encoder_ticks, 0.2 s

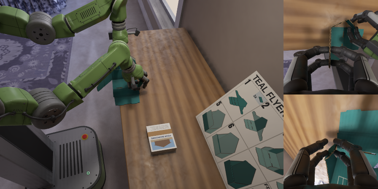R joints -30 1 26 76 146 97 8, 533 45 783, 37 12 -92, -92 16 -35, 12, tips 19 -14 147, 18 14 147, -18 14 147, -18 -14 147. L joints 1 -20 72 57 135 141 -150, 474 163 863, -1 -16 -99, -13 -98 16, 0, tips 19 5 129, 18 -9 129, -18 -9 129, -18 6 127. Torso joints 694. Base. Camera 369 -500 1406, 19 60 -78, 96 -28 1
1702,2060,2345,2916,3706,3154,2143,12,19,-14,147,18,14,147,-18,14,147,-18,-14,147,2055,1817,2873,2692,3582,3652,342,0,19,5,129,18,-9,129,-18,-9,129,-18,6,127,694,0,0,2048

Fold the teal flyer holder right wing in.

1696,2047,2345,2934,3705,3164,2214,13,19,-14,146,18,15,147,-18,14,146,-18,-11,145,2054,1822,2866,2688,3585,3649,345,0,18,-8,119,17,11,116,-19,12,114,-19,-11,114,694,0,0,2048
